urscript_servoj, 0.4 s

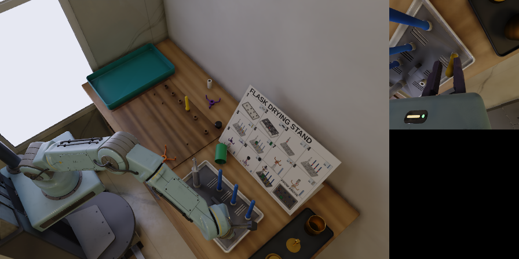R joints 47 56 -24 67 29 57 105, 457 -586 98, 33 -15 -93, -42 -91 -1, 24. Torso joints 513. Base. Camera 246 -743 1145, 29 45 -84, 80 -60 -5
servoj([0.8275, 0.9820, -0.4235, 1.1664, 0.5067, 0.9992, 1.8260])
rq_move(171)
set_torso([0.513])
set_base([0.000, 0.000, 0.0000])

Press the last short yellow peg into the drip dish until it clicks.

servoj([0.8325, 0.9762, -0.4240, 1.1652, 0.5005, 1.0095, 1.8185])
rq_move(168)
